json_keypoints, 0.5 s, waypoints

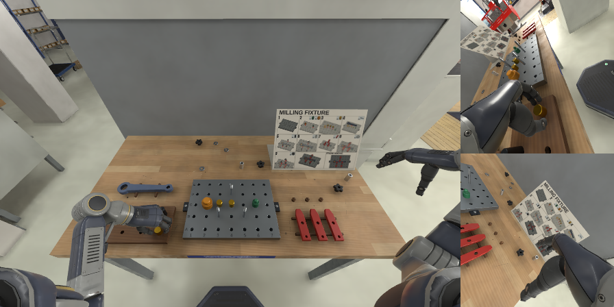R 430 -540 1094, 0 0 -100, 90 43 0, 96, tips 15 -12 123, 21 106 124, 4 106 125, -13 107 122, -28 104 102. L 341 264 892, 0 0 -100, -25 97 0, 36, tips 15 -21 124, 24 -72 125, 6 -73 125, -10 -40 66, -21 -39 59. Base. Head 0 46. Camera 113 -1 1531, 70 0 -72, 0 -100 0
{"right": {"points": [430.6, -540.5, 1213.8, 378.1, -565.4, 1093.9, 482.7, -515.3, 1093.8], "thumb": [15.0, -12.0, 123.1], "index": [21.1, 105.7, 124.2], "middle": [4.0, 106.2, 125.3], "ring": [-12.5, 106.7, 121.6], "little": [-28.1, 104.4, 102.2]}, "left": {"points": [341.6, 263.7, 1012.4, 334.5, 290.7, 892.4, 348.4, 236.4, 892.4], "thumb": [14.8, -21.3, 124.1], "index": [23.7, -72.2, 125.1], "middle": [5.8, -72.5, 125.2], "ring": [-9.8, -39.8, 66.0], "little": [-21.1, -38.7, 59.4]}, "base": [0.0, 0.0, 0.000], "head": [-0.003, 0.798]}

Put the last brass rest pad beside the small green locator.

{"right": {"points": [430.7, -540.6, 1213.8, 378.1, -565.4, 1093.8, 482.8, -515.4, 1093.7], "thumb": [14.9, -11.9, 123.1], "index": [21.1, 105.6, 124.3], "middle": [3.9, 106.2, 125.3], "ring": [-12.6, 106.7, 121.6], "little": [-28.2, 104.3, 102.2]}, "left": {"points": [341.6, 263.8, 1012.6, 336.4, 283.3, 892.6, 346.5, 244.0, 892.7], "thumb": [15.4, -29.1, 123.6], "index": [23.7, -64.5, 125.2], "middle": [5.8, -64.2, 125.1], "ring": [-9.8, -40.8, 65.5], "little": [-21.1, -39.7, 58.9]}}
